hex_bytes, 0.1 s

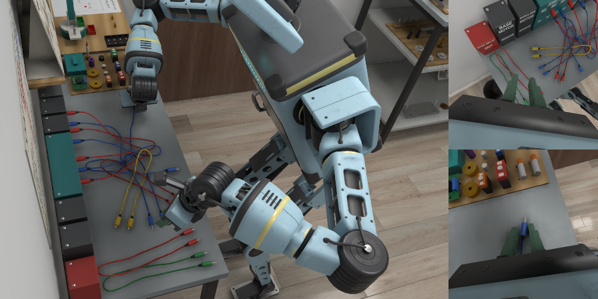R -157 1095 1211, -20 81 56, 94 0 33, 23. L -20 929 651, -45 87 19, 39 0 92, 23. Base. Camera 1110, 9 72 69, 99 -13 0

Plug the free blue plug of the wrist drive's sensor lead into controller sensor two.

800800800800800800CB2800800800800800800CAD800800800
